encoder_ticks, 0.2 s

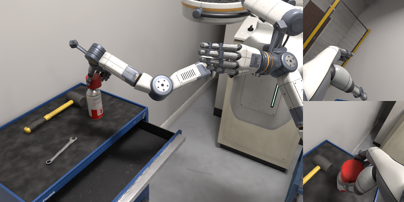R joints 75 24 54 62 87 96 -89, 298 -645 1161, 9 -40 -91, -98 -21 0, 58, tips 16 12 125, 21 84 125, 4 85 125, -12 78 122, -28 79 110. L joints 72 12 -41 129 18 -69 116, 394 -106 1450, 24 -97 -1, -89 -22 -40, 96, tips 15 12 123, 21 -106 124, 4 -106 125, -13 -107 122, -28 -104 102. Torso joints 673. Camera 1045 152 1727, -70 -47 -54, -55 83 0
2897,2325,2661,2756,3039,3136,1041,58,16,12,125,21,84,125,4,85,125,-12,78,122,-28,79,110,2869,2190,1585,3514,2251,1263,3372,96,15,12,123,21,-106,124,4,-106,125,-13,-107,122,-28,-104,102,673

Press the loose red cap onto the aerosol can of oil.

2887,2347,2680,2724,3052,3111,1063,43,18,55,112,21,58,120,4,70,122,-12,73,121,-28,79,110,2869,2190,1585,3513,2251,1264,3372,96,15,12,123,21,-106,124,4,-106,125,-13,-107,122,-28,-104,102,673
